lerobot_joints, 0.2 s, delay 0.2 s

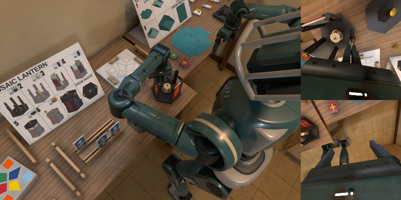R joints 100 74 -88 128 -81 97 -126, 343 -293 232, 0 0 -100, 0 -100 0, 110. L joints 86 21 -94 96 86 -85 -129, 440 39 119, 0 0 -100, 42 91 0, 5. Torso joints 385. Base. Camera 18 544 1039, 34 -38 -86, -67 -74 6
{"right_j1.pos": 99.9, "right_j2.pos": 74.1, "right_j3.pos": -88.0, "right_j4.pos": 127.6, "right_j5.pos": -80.7, "right_j6.pos": 97.5, "right_j7.pos": -125.9, "right_grip.pos": 100, "left_j1.pos": 85.5, "left_j2.pos": 21.3, "left_j3.pos": -93.9, "left_j4.pos": 96.1, "left_j5.pos": 85.6, "left_j6.pos": -84.9, "left_j7.pos": -129.4, "left_grip.pos": 4, "t1.pos": 384.5, "forward.pos": 0.0, "left.pos": 0.0, "turn_left.pos": 0.0}

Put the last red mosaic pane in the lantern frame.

{"right_j1.pos": 100.0, "right_j2.pos": 74.1, "right_j3.pos": -87.9, "right_j4.pos": 127.6, "right_j5.pos": -80.7, "right_j6.pos": 97.5, "right_j7.pos": -125.9, "right_grip.pos": 100, "left_j1.pos": 85.5, "left_j2.pos": 21.4, "left_j3.pos": -93.9, "left_j4.pos": 96.3, "left_j5.pos": 85.5, "left_j6.pos": -84.9, "left_j7.pos": -129.3, "left_grip.pos": 18, "t1.pos": 384.5, "forward.pos": -0.1, "left.pos": 0.0, "turn_left.pos": 0.0}
